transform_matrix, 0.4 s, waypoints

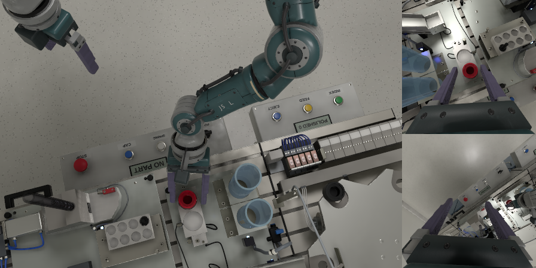R 295 10 1111, 0 0 -100, 0 100 0, 80. L 388 292 872, 50 25 -83, 46 -89 0, 56. Camera 444 357 1733, -22 -13 -97, -50 87 0
right matrix: -1.000 -0.001 0.001 0.295 -0.001 1.000 0.000 0.010 -0.001 0.000 -1.000 1.111; gripper: 0.080
left matrix: 0.736 0.457 0.499 0.388 0.381 -0.889 0.254 0.292 0.560 0.003 -0.829 0.872; gripper: 0.056

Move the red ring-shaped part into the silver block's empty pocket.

left matrix: 0.746 0.453 0.488 0.388 0.382 -0.891 0.244 0.290 0.545 0.005 -0.838 0.860
